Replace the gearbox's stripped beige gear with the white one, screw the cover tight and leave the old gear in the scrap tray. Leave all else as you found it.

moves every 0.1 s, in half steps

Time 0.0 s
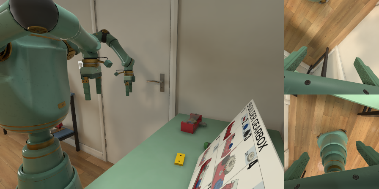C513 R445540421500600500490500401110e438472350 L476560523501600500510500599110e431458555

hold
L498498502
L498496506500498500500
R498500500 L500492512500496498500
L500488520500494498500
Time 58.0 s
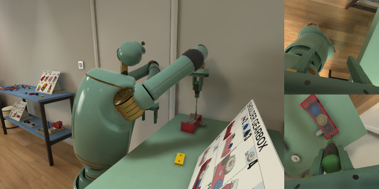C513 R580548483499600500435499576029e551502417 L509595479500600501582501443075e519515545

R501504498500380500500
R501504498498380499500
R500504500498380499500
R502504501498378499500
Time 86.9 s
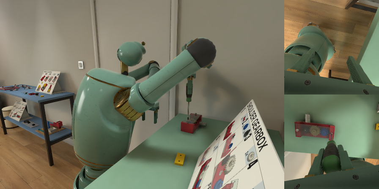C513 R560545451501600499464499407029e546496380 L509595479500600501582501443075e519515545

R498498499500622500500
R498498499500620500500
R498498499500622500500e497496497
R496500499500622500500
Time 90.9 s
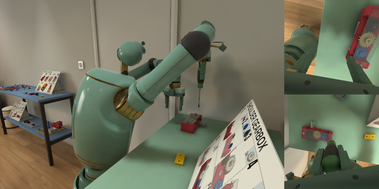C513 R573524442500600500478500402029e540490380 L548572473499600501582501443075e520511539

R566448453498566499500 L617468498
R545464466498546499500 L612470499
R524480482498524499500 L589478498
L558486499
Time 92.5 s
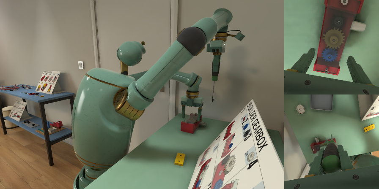C513 R584516434500600500445500416029e539487384 L567585460500600500583500444075e528524520

L498512499e502506501
hold
hold
hold
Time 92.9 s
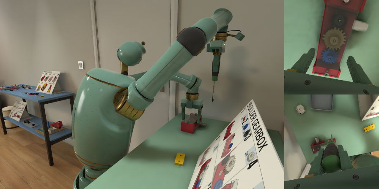C513 R584515434500600500445500416029e538488384 L567587460500600500583500444075e528525521

hold
hold
hold
L499498502
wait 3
L498500499500500500460
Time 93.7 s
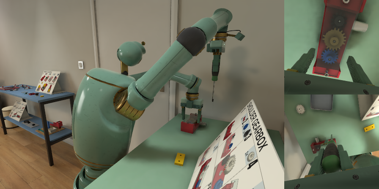C513 R584515434500600500445500416029e538488384 L567587460500600500583500444075e528525521

L497500501500500500460
L497498501500500500460
L498498499500500500490
L498498499500500500490
L498498499500500500490
L498496499
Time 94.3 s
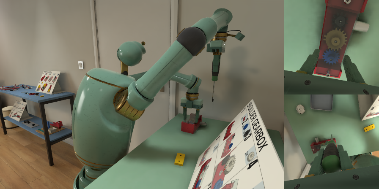C513 R584515434500600500445500416029e538488384 L567587460500600500583500444055e528525521

L498492499
L497486501
L499480502
L500480500
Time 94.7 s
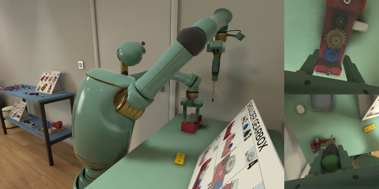C513 R584515434500600500445500416029e538488384 L566585460500600500583500444055e528523521

L500484500
L498490499
L498494499
hold
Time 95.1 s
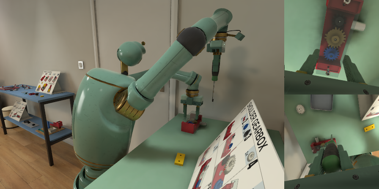C513 R584515434500600500445500416029e538488384 L566582460500600500583500444055e528522521

hold
L496480499
L489462496
L453468482
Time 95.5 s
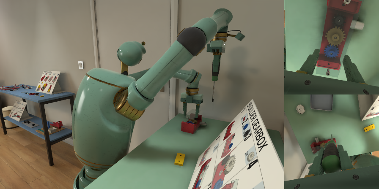C513 R584516434500600500445500416029e538488384 L566579459500600500583500444055e527520521

L413484464
L391494455
L387498454e485462483
L393506456
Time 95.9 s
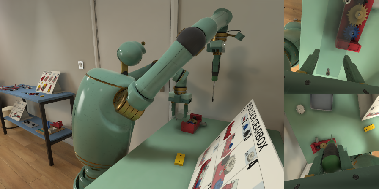C513 R584515434500600500445500416029e538487384 L545577451501600500583499444055e524513520

L407518464499498502500
L439544476
L468568488
L487580495
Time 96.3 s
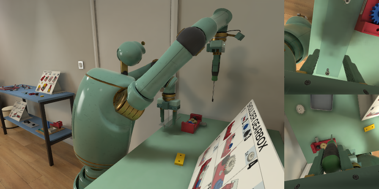C513 R583515434500600500445500416029e538487384 L532586446500600500583500445055e525514516

L494574498
L496554499
L498532499
L499516502
